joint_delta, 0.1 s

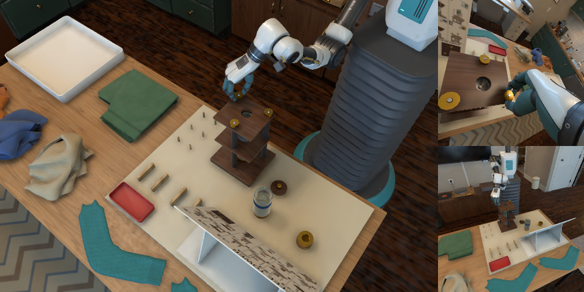R joints 44 -7 86 -20 -95 19, 600 -213 286, 1 0 -100, 92 -40 1, 17, tips 11 32 124, 24 65 126, 5 62 125, -10 42 56, -22 42 51. Torso joints 417. Base. Camera 1181 375 1199, -36 -44 -83, -74 67 -3

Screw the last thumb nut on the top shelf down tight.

R502499497498500502488t500499500i500502500m500501500r500499500l500500500 B500500500
